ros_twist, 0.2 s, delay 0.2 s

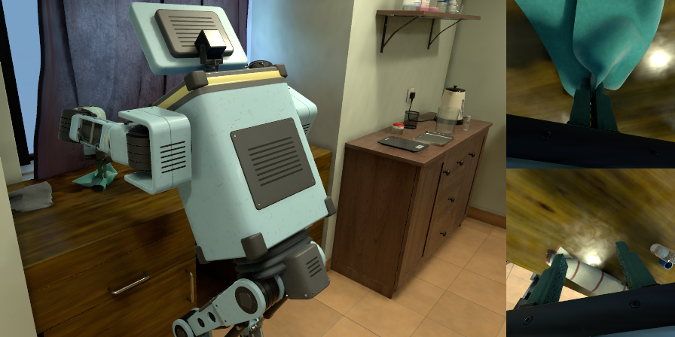R 457 -144 931, 17 0 -99, 70 -70 12, 60. L 651 102 812, 0 0 -100, -43 -90 0, 4. Base. Camera -731 745 1399, 63 -69 -36, -73 -69 4

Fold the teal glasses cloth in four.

right_twist: {linear: {x: 0.000, y: 0.000, z: 0.000}, angular: {x: 0.00, y: 0.00, z: 0.00}}
right_gripper: {position: 0.060}
left_twist: {linear: {x: -0.071, y: -0.006, z: 0.098}, angular: {x: -0.04, y: -0.08, z: 0.10}}
left_gripper: {position: 0.004}
cmd_vel: {linear: {x: 0.000, y: 0.000}, angular: {z: 0.00}}
